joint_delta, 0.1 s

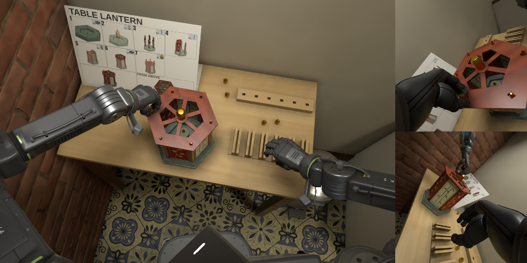R joints 56 82 -101 133 -2 -21 62, 368 -204 196, 22 14 -96, 71 66 26, 25, tips 12 21 104, 17 58 106, 3 58 105, -10 58 102, -23 60 92. L joints 81 47 -103 102 69 -36 18, 531 121 227, -1 -1 -100, -70 71 0, 8, tips 13 -28 105, 20 -48 105, 5 -50 105, -8 -36 48, -18 -35 44. Torso joints 878. Base. Camera 151 25 1063, 34 -3 -94, -9 -100 0

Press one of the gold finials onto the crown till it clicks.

R500500500500500500500501t500500500i500500500m500500500l500500500 L498498500498499501500492t500494498i499503499m500503499r500500500l500500500
